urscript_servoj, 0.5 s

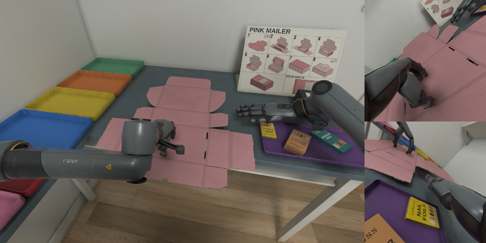R joints 49 54 -35 75 110 -67 -57, 660 -213 780, 7 25 -97, 30 92 26, 28, tips 58 103 74, 33 143 97, 6 153 102, -22 145 97. L joints 50 72 -68 139 23 -74 86, 512 121 798, 16 -1 -99, -99 4 -16, 57, tips 16 -8 123, 27 -81 124, 6 -82 124, -16 -84 121. Torso joints 480. Base. Head 9 41. Camera 132 12 1243, 74 11 -66, 15 -99 0
servoj([0.8532, 0.9478, -0.6161, 1.3164, 1.9229, -1.1648, -0.9968]) # right
rq_move(180) # right
set_thumb([0.058, 0.103, 0.074]) # right
set_index([0.033, 0.143, 0.097]) # right
set_middle([0.006, 0.153, 0.102]) # right
set_ring([-0.022, 0.145, 0.097]) # right
servoj([0.8789, 1.2495, -1.1906, 2.4187, 0.4068, -1.2905, 1.5045]) # left
rq_move(103) # left
set_thumb([0.016, -0.008, 0.123]) # left
set_index([0.027, -0.081, 0.124]) # left
set_middle([0.006, -0.082, 0.124]) # left
set_ring([-0.016, -0.084, 0.121]) # left
set_torso([0.480])
set_base([0.000, 0.000, 0.0000])
set_head([0.1503, 0.7203])

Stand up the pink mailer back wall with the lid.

servoj([0.9704, 0.7060, -0.6316, 0.9572, 1.9257, -1.1762, -1.2008]) # right
set_index([0.033, 0.142, 0.097]) # right
set_ring([-0.022, 0.144, 0.097]) # right
servoj([0.8201, 1.2489, -1.2227, 2.4299, 0.2131, -1.2808, 1.5663]) # left
rq_move(106) # left
set_thumb([0.017, -0.010, 0.123]) # left
set_index([0.027, -0.083, 0.125]) # left
set_middle([0.006, -0.083, 0.124]) # left
set_ring([-0.016, -0.085, 0.121]) # left
set_base([0.000, 0.000, 0.0001])
set_head([0.1514, 0.7205])
